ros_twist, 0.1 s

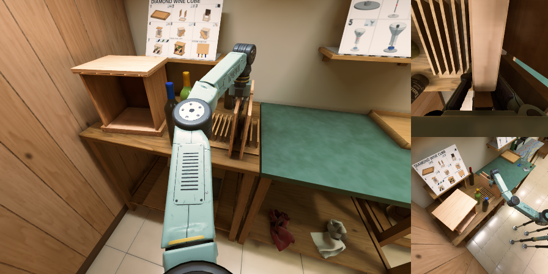R 851 -227 140, -1 -2 -100, -38 -93 2, 12. Base. Camera 242 -10 506, 77 -9 -63, -11 -99 0

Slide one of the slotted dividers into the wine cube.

twist: {linear: {x: 0.002, y: -0.002, z: 0.121}, angular: {x: 0.00, y: 0.00, z: 0.00}}
gripper: {position: 0.000}
cmd_vel: {linear: {x: 0.000, y: 0.000}, angular: {z: 0.00}}
